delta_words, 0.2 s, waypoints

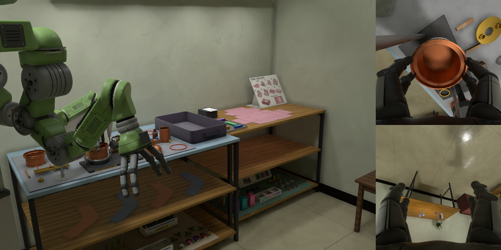R -124 386 843, 30 94 -17, 50 0 87, 126, tips 18 -74 147, 18 74 147, -18 74 147, -18 -74 147. L -510 562 1709, 0 100 0, -5 0 100, 103, tips 18 60 148, 18 -58 147, -18 -57 148, -18 60 147. Base. Camera 1454, -1 26 96, 100 4 0

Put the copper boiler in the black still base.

R right 0t500500500i500500500m500500500r500500500 L right 1 down 1 tipleft 1 close 15t499488501i501525501m501523501r501470501 B500500500
